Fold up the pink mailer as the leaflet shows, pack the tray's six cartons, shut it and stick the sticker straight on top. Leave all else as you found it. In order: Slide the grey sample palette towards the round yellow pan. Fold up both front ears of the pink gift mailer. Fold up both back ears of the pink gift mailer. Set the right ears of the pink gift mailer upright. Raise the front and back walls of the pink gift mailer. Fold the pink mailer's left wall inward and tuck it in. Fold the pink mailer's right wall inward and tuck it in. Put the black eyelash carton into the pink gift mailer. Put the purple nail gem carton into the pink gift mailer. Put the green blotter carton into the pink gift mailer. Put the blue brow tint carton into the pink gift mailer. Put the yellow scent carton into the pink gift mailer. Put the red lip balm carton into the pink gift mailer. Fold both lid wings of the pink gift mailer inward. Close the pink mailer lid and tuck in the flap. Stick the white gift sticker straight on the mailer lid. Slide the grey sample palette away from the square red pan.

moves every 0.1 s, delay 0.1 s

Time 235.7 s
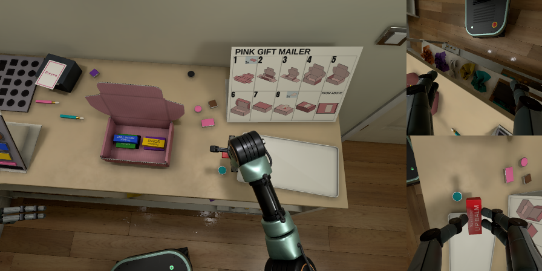C570 R523718317497597524506476597022t500481645i512520646m488519647e549684231 L360729268546589507412546486126t500575645i512426647m488426647e338700188

R441496520508501497500
R441497519506502497500
R441500517503502497500
R442503514499502498500
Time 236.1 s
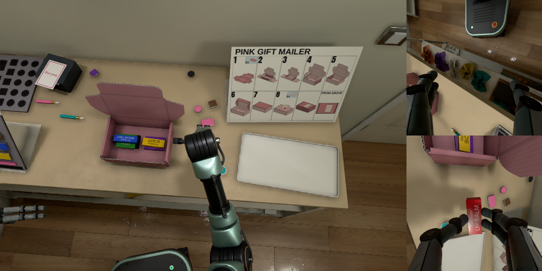C570 R498716326502593536507464593022t500481645i512520646m488519647e514701238 L360729268546589507412546486126t500575645i512426647m488426647e338700188

R443505512493502499500
R444508511487501500500
R448510508483501502500
R453510505480501503500
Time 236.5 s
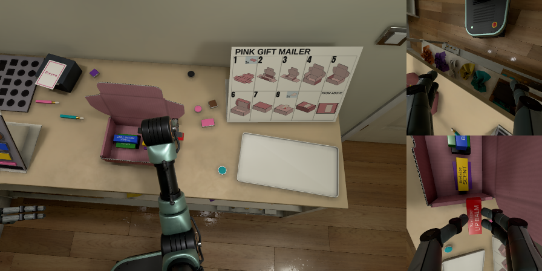C570 R473719332505596526508473596022t500481645i512520646m488519647e483698247 L360729268546589507412546486126t500575645i512426647m488426647e338700188

R461509503480500504500
R477504500487500503500
R494501499
R501499498
